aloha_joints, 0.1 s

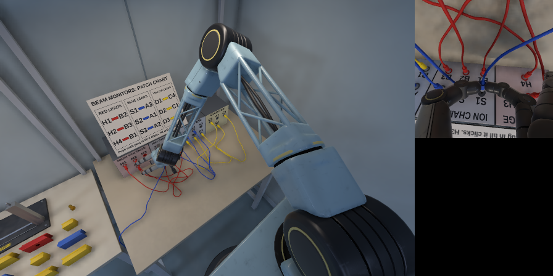R joints 22 73 30 109 28 -45 -137, 786 18 99, 62 -9 -78, 7 100 -5, 6, tips 0 -18 158, 30 123 158, 0 11 161, -30 126 155. Torso joints 818. Camera 142 217 952, 51 -42 -75, -64 -77 0
[0.386, 1.272, 0.524, 1.905, 0.484, -0.778, -2.394, 0.04, 0.000, -0.018, 0.158, 0.030, 0.123, 0.158, 0.000, 0.011, 0.161, -0.030, 0.126, 0.155, 0.818]

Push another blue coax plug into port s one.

[0.384, 1.274, 0.521, 1.887, 0.485, -0.763, -2.402, 0.00, 0.000, -0.002, 0.148, 0.030, 0.123, 0.159, 0.000, -0.014, 0.143, -0.030, 0.126, 0.155, 0.818]
